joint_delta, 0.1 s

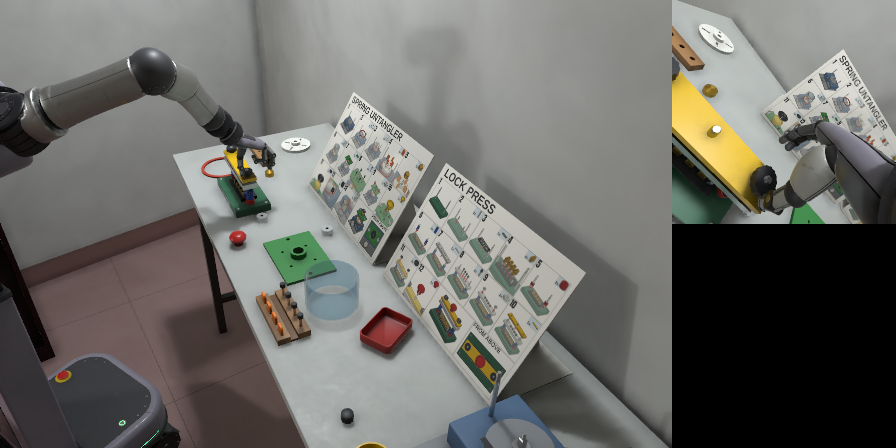R joints 122 44 23 97 58 41 -78, 560 -301 127, 2 -3 -100, 87 -49 3, 63, tips 4 -1 103, 20 76 106, 5 75 105, -8 34 55. Torso joints 812. Base. Camera -415 -1300 887, 66 50 -57, 59 -81 -2

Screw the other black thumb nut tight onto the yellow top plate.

R488482510485514500502502t511499501i500500500m500500500r500500500 B500500500
